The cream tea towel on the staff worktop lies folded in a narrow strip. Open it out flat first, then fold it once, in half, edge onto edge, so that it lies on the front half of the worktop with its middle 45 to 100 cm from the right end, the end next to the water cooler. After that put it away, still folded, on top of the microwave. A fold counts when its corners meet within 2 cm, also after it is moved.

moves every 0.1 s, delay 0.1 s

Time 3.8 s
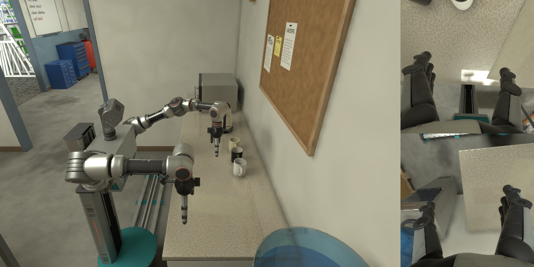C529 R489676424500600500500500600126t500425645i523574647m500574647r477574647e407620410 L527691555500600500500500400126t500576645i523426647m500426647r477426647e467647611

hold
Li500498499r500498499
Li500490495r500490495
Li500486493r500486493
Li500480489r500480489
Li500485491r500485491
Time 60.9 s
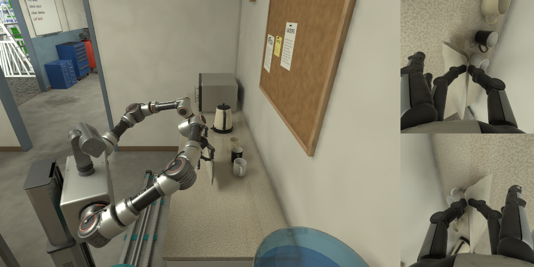C529 R519687522554584507417554489000t500492646i523584643m500509648r477578645e485646436 L511687585554584507583445510000t500509646i523418643m500492648r477421644e399654600

R509502503 L506500502
Li500502501
hold
hold
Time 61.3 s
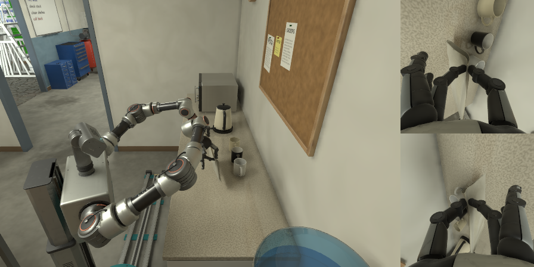C529 R523687524556583508418556488000t500492646i523584643m500509648r477578645e485647436 L513687586556582508582443512000t500509646i523421645m500492648r477422645e401654599

R500500500 Li500501500
hold
hold
hold
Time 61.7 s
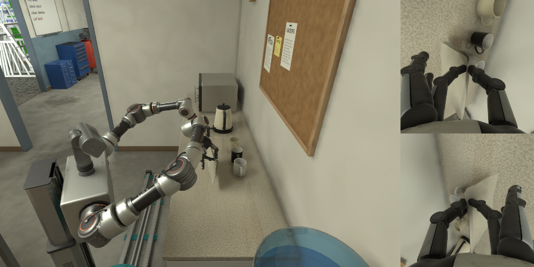C529 R523687524556582508418557488000t500492646i523584643m500509648r477578645e485647436 L514687586556582508581443512000t500509646i523423645m500492648r477422645e401654599

hold
hold
hold
hold
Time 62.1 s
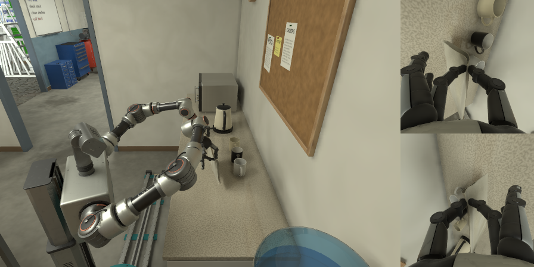C529 R523687524556582509418557488000t500492646i523584643m500509648r477578645e485647436 L513687586556582508581443512000t500509646i523422645m500492648r477422645e401654599

hold
hold
hold
hold
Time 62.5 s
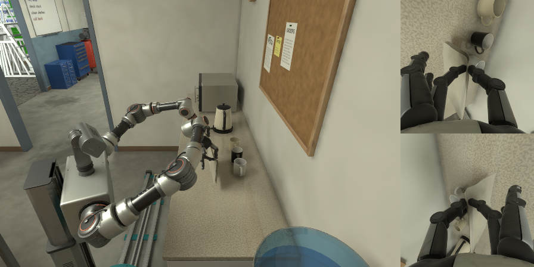C529 R523687524556582509418557488000t500492646i523584643m500509648r477578645e485647436 L513687586556582508581443512000t500509646i523422645m500492648r477422645e401654599

hold
hold
hold
hold
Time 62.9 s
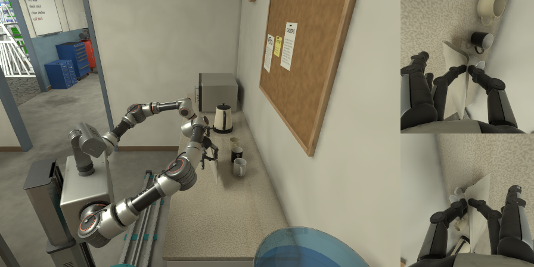C529 R523687524556582509418557488000t500492646i523584643m500509648r477578645e485647436 L513687586556582508581443512000t500509646i523422645m500492648r477422645e401654599

hold
hold
hold
hold
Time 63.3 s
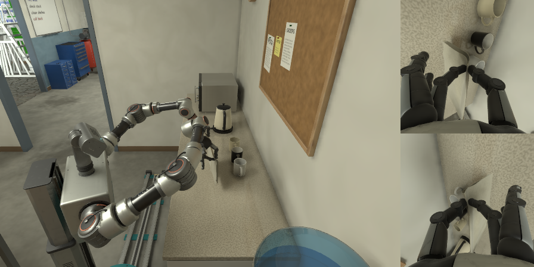C529 R523687524556582509418557488000t500492646i523584643m500509648r477578645e485647436 L513687586556582508581443512000t500509646i523422645m500492648r477422645e401654599

hold
hold
hold
hold
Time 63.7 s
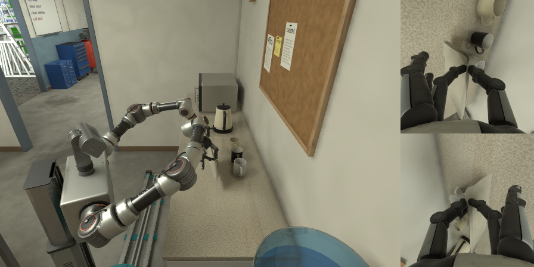C529 R523687524556582509418557488000t500492646i523584643m500509648r477578645e485647436 L513687586556582508581443512000t500509646i523422645m500492648r477422645e401654599

hold
R500499500 L500499500
R500496500e498494501 L500496500e500495500
R500492500e499489501 L500492500e500491500
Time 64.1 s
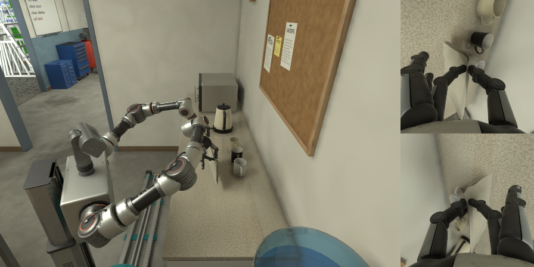C529 R523687524556582508418557488000t500492646i523584643m500509648r477578645e485647436 L513687586556582508582443512000t500509646i523422645m500492648r477422645e401654599

R499488500e500487501 L499487500e500487500
R499485500e500484500 L499484500e500484500
R500481500e500481500 L500481500e501481500
R500477500e500479501 L500477500e501479499
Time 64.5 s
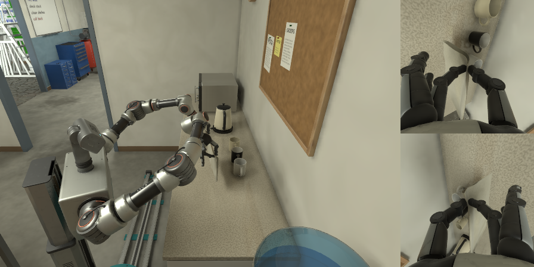C529 R523680524556582509418557488000t500492646i523584643m500509648r477578645e485639436 L513680586556582508582443512000t500509646i523422645m500492648r477422645e401647599

R500474499e499478501 L500474500e501478499
R500477499e499479501 L500477500e501479499
R500480500e500480501 L500480500e501480500
R500480500e500479501 L500480500e500480500
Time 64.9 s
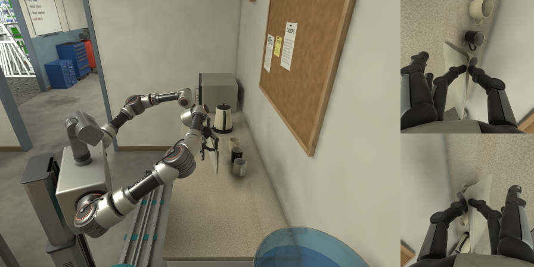C529 R523671523556582508418557488000t500492646i523584643m500509648r477578645e484632436 L513671586556582508582443512000t500509646i523422645m500492648r477422645e401640598

R500481500e500480500 L500481501e500480500
R500482500e500482501 L500482500e500481500
R500480500e500481501 L500480500e501481500
R500480500e500480501 L500480500e500480500
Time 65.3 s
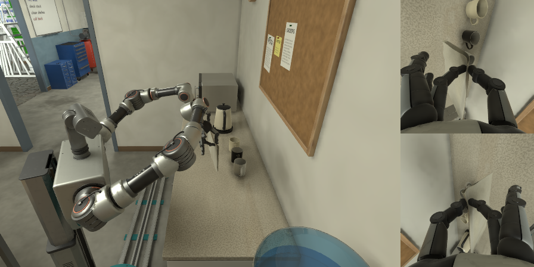C529 R523661524556582508418557488000t500492646i523584643m500509648r477578645e484622436 L513661586556582508582443512000t500509646i523422645m500492648r477422645e401629598

R500481500e500480500 L500481500e500480500
R500482500e500481500 L500482500e500481500
R500481500e500481500 L500481500e500482500
R500481500e500481500 L500481500e500481500
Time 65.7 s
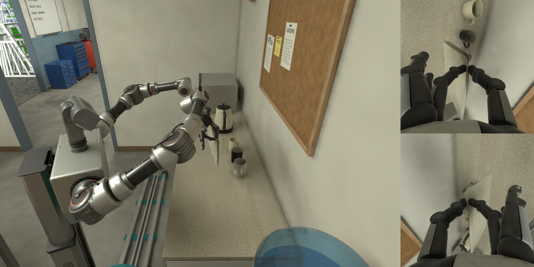C529 R523654524556582508418557488000t500492646i523584643m500509648r477578645e484615436 L513654586556582508582443512000t500509646i523422645m500492648r477422645e401622598

R500481500e500481501 L500481500e500481500
R500481500e500481501 L500481500e500481500
R500481500e500481500 L500481500e500481500
R500481500e500481500 L500481500e500481500
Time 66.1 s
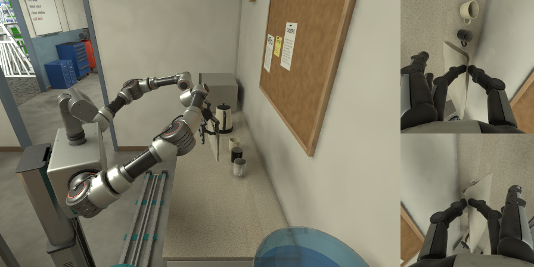C529 R523644524556582508418557488000t500492646i523584643m500509648r477578645e484605436 L514644586556582508582443512000t500509646i523422645m500492648r477422645e401612598

R500481499e500481500 L500481500e500481500
R500481499e500481500 L500481500e500481500
R500481500e500482501 L500481500e500482500
R500482500e500482501 L499482500e500482500
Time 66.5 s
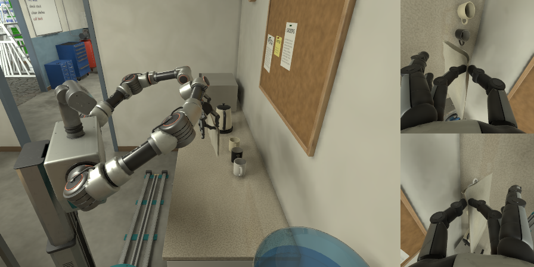C529 R523637523556582508418557488000t500492646i523584643m500509648r477578645e484599436 L514637586556582508581443512000t500509646i523422645m500492648r477422645e401606598

R500483500e500482501 L500483500e500482500
R500483500e501482500 L500483501e501482500
R500482500e501481500 L500482500e501482500
R500480500e500480501 L500480500e500480500
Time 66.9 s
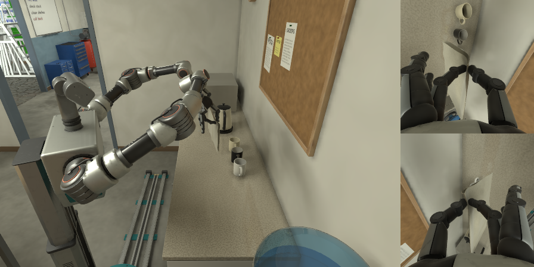C529 R523629524556582508418557488000t500492646i523584643m500509648r477578645e484591436 L513629586556582508582443512000t500509646i523422645m500492648r477422645e401598598

R499480500e500480501 L500480500e500480500
R499479500e500480500 L499479500e500480500
R500481500e500481500 L499481500e500481500
R500482500e500481500 L500482500e501481500
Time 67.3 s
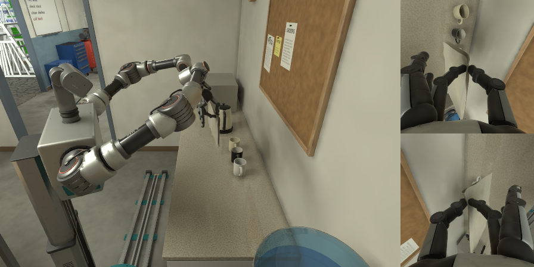C529 R522620524556582509418557488000t500492646i523584643m500509648r477578645e484582436 L513620586556582508581443512000t500509646i523422645m500492648r477422645e401589598

R500481500e500481500 L501482500e501481500
R500482500e501481500 L500482500e500481500
R500486499e501483500 L500486500e500482501
R500490499e501487500 L500490500e500486501
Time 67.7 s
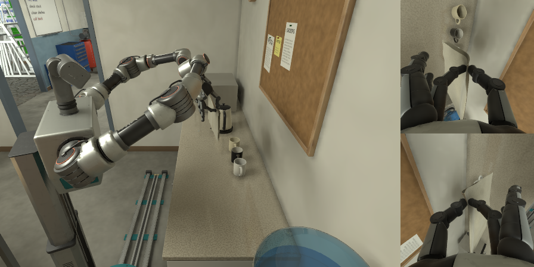C529 R522612524556582508418557488000t500492646i523584643m500509648r477578645e485572436 L513612586556582508582443512000t500509646i523422645m500492648r477422645e401579599

R500494500e501493500 L500494500e500493501
hold
hold
hold
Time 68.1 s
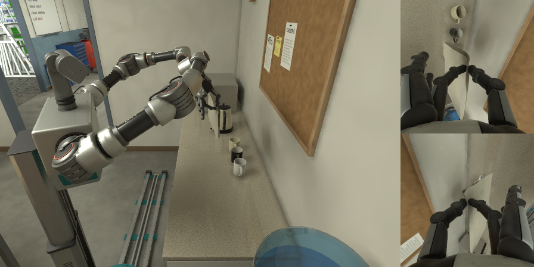C529 R522611524556582508418557488000t500492646i523584643m500509648r477578645e485570436 L513611586556582508581443512000t500509646i523422645m500492648r477422645e401577599

hold
hold
hold
hold
B501502500
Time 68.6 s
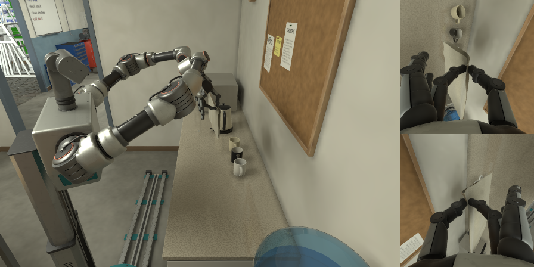C529 R522611524556582508418557488000t500492646i523584643m500509648r477578645e485570436 L513611586556582508581443512000t500509646i523422645m500492648r477422645e401578599

B502505499
B504509499
B505513499
B506516499
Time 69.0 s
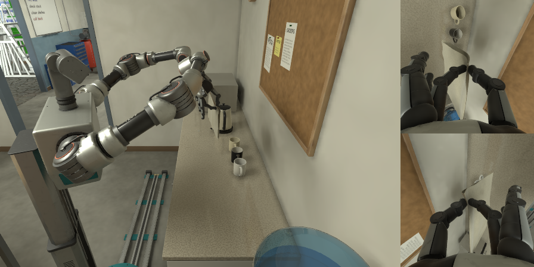C529 R523611525556582509418557488000t500492646i523584643m500509648r477578645e485570438 L514611587556582508582443511000t500509646i523422645m500492648r477422645e401578601

L499500503 B508519499
B510523499
B511526498
B512529498
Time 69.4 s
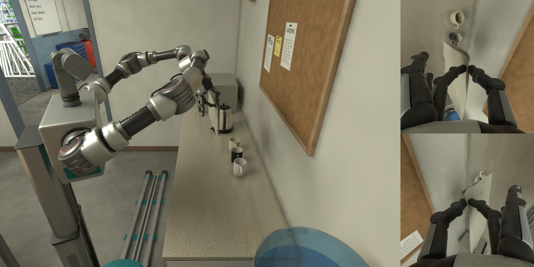C529 R523611534556582508418557489000t500492646i523584643m500509648r477578645e485570447 L514611596556582508582443511000t500509646i523422645m500492648r477422645e402578610

B513532498
R500500501 B514535498
B515538497
B517542497
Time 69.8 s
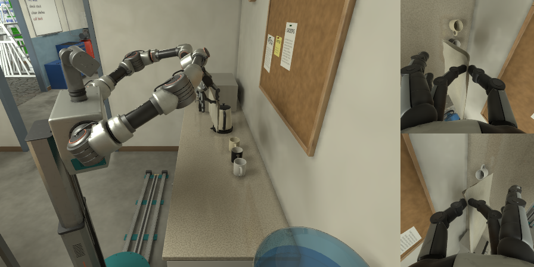C529 R523611547556582508418557489000t500492646i523584643m500509648r477578645e485570461 L515611610556582508582443511000t500509646i523422645m500492648r477422645e403577624

B518545497
B518547497
B519549496
B521552496
